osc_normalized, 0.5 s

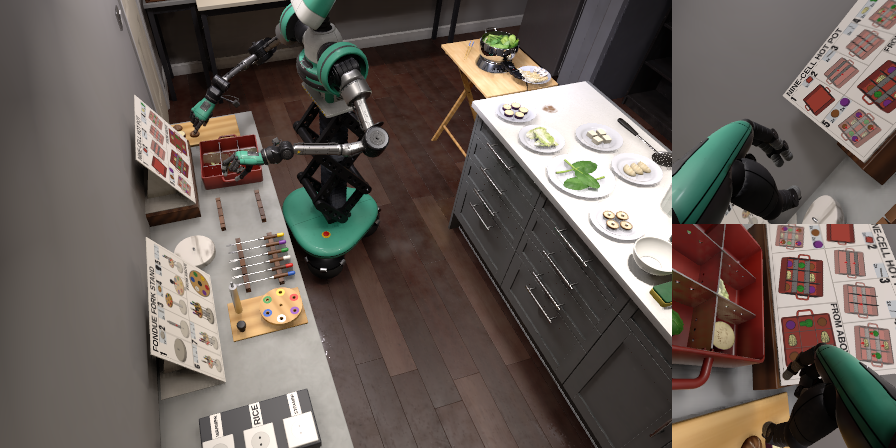R 554 -158 107, 33 -29 -90, 74 67 6, 38, tips 15 11 125, 15 83 126, 6 43 74, -10 41 65, -22 39 59. L 541 348 234, 67 0 -74, -70 34 -63, 31, tips 15 -24 124, 23 -70 125, 6 -70 125, -10 -40 66, -22 -38 59. Base. Camera 768 1719 1435, -29 -61 -74, -90 43 0

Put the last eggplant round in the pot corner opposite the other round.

[0.339, -0.465, -0.139, -0.331, -0.213, 0.121, 0.17, 0.000, 0.000, 0.000, 0.000, 0.000, 0.000, 0.000, 0.000, 0.000, 0.000, 0.002, 0.008, 0.000, 0.000, 0.000, 0.000, 0.000, 0.000, 0.000, 0.000, 0.000, 0.35, 0.000, 0.000, 0.000, 0.000, 0.000, 0.000, 0.000, 0.000, 0.000, 0.000, 0.000, 0.000, 0.000, 0.000, 0.000, 0.000, 0.000, 0.000]
